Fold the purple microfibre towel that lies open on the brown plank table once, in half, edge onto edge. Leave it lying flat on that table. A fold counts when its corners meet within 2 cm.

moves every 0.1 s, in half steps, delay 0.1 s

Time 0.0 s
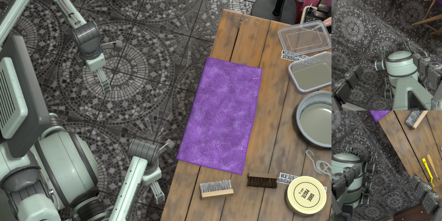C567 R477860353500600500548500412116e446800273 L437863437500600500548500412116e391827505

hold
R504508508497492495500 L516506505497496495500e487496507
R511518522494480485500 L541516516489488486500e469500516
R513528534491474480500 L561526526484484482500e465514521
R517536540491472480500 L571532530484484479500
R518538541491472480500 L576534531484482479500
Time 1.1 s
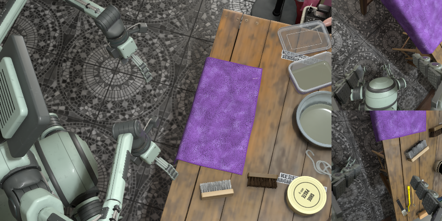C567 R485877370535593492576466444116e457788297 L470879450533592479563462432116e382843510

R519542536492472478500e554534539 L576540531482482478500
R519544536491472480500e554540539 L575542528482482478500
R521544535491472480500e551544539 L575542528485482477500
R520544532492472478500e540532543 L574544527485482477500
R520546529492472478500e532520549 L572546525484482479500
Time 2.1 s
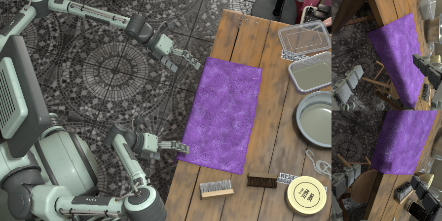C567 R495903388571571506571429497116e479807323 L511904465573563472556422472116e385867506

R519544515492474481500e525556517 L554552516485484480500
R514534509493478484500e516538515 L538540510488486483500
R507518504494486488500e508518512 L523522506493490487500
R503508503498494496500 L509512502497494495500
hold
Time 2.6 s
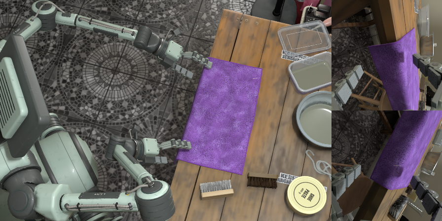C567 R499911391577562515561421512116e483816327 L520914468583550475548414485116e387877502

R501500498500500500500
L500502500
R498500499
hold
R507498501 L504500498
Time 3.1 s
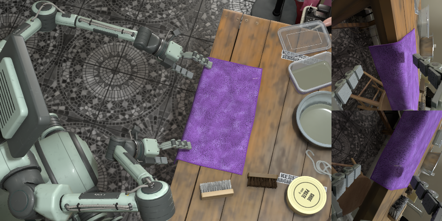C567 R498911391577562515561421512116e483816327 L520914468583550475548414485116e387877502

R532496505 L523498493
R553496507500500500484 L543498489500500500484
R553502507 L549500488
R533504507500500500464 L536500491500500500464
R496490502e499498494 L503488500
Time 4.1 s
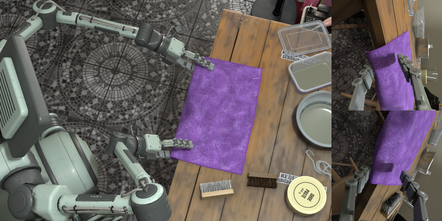C567 R498902391577562515560421512056e481810324 L520907468583550475548414485041e386874503

R468484498500500500463 L472490508
R475494495500500500460e501500508 L478498505500500500468
R483506496500500500473e506512508 L485508503
R484514497e508518512 L489516504
R487516500e508520512 L491520505
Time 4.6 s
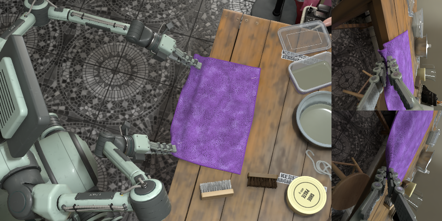C567 R491901390577562515560421512004e481809326 L514906470583550475548413486003e381874505

R491514498e508520506 L490516502
R494508498e504512501 L496508499
hold
R500500500
hold
hold
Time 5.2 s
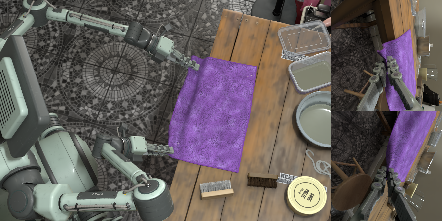C567 R490903390577562516560421512004e482813327 L513909470583550475548413486003e379875505

R506478499500506503500 L501478498502496504500
R511452499501512506500 L501452498502492510500e513470506
R518438497499514507500 L507436498501490511500e525460505
R528436494499514507500 L511434496501490511500
R538442492499514507500e477474453 L518436494501490511500
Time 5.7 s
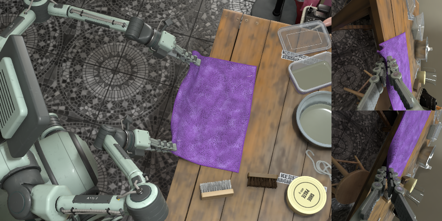C567 R493893390576565509565424507004e479807322 L514899470581556480554417488003e382870506

R547448490501514506500e483486455 L528436494501488511500
R560464487501514506500e486494463 L542448490501488511500
R567482485501514506500e493502471 L554462487503490513500
R568500483501514506500e500510482 L561486485501490511500
R568512483501514506500e505514491 L564504485501488511500
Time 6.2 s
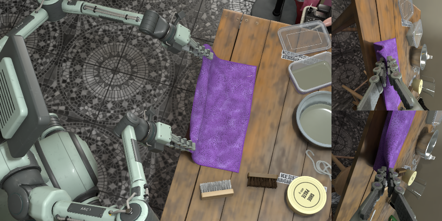C567 R510883386571570498570429497004e474803310 L527885466575566490565425493003e401859499

R565524486501514506500e511520499 L564522485501488511500
R563534487501512506500 L561530485502488510500
R557540487501512506500 L557538487502488510500
R551544488501514506500 L553540489502490510500
R540538492499514507500 L542534490502490510500
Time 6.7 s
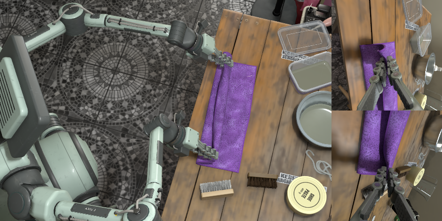C567 R526891382566574490573433488004e477808312 L542892463568573497573432499003e416857485

R528528494501512506500 L528526494502490510500
R513512497500506503500 L514514499
R503504500 L506506499502498501500
L499502502500498500500
hold
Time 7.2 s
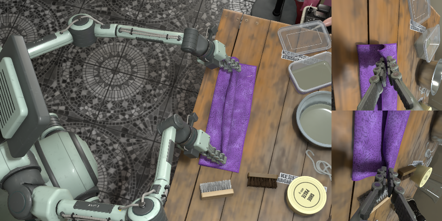C567 R531896381563576485575436483004e479810315 L547896461564576502576436502003e424856474

L500500500
R501500498
R510500498 L500500500
R515500497500502500515e502508494 L499500502500500500514
R510502498500502500508 L500500500500500500509
R504500498 L500500500
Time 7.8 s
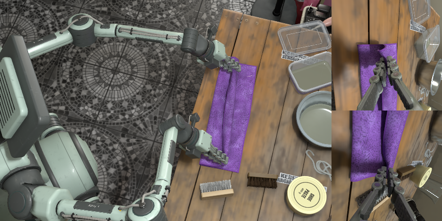C567 R533896381563576485575436483004e480811315 L547896461564576502576435502003e424856474

hold
hold
hold
hold
hold
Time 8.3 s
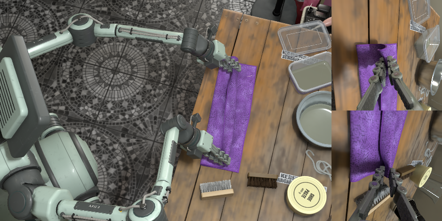C567 R533896380563576485574435483012e480812315 L547896462565576502576435502008e424856474

R503500500500500500512 L504500498500500500512
R518496497 L523496498500500490500
R535490492500500500522 L541490494501500483522
R540488492 L546490491501500477500
R538486492500498500528 L546486491502500473524
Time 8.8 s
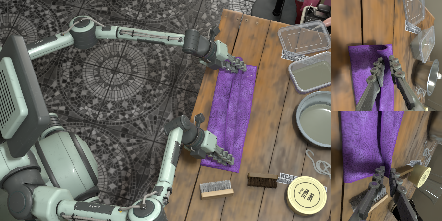C567 R538895379563577485575436483013e480812314 L553895461571571502571429502021e426857471

R532484492 L542484493502500473500
R528480492 L535478492501498477500
R515464497 L518464494501498486500e502486501
R499448502e490486487 L500448500
R474438507 L475436508
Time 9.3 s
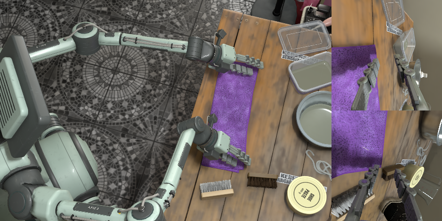C567 R545888378563577486575436483040e478809312 L561888459583556504556417502040e426856470

R453438510 L454438509
R436448515 L436448515
R432464514 L432464517
R457482509 L457484511
R486496504 L486498504
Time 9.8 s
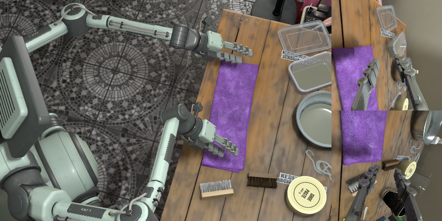C567 R532875381563576486574435483040e474802310 L548875462583556504556417502040e417854484

hold
L500502500
hold
hold
L500500500
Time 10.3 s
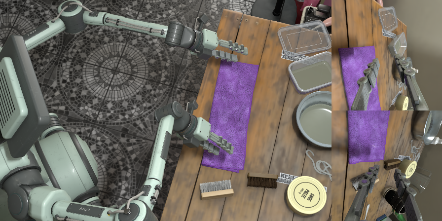C567 R530874381563576486575436483040e474802311 L547874462583556504556417502040e416854486

hold
hold
hold
hold
hold
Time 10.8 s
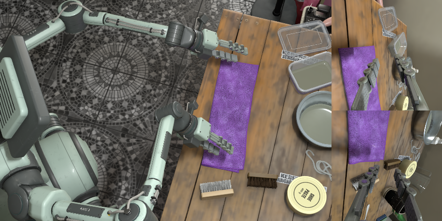C567 R530874381563576485575436483040e474802311 L547874462583556504556417502040e416854486

done
